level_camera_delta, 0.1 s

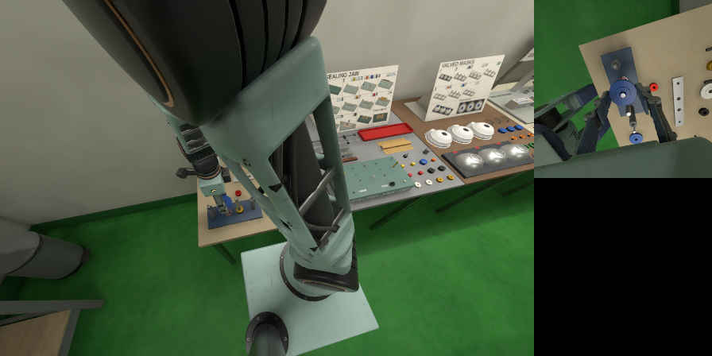R -157 574 287, 1 100 -1, -23 1 97, 55. Base. Camera 704, 0 83 56, 100 0 0

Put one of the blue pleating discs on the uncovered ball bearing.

R500533500500500500490
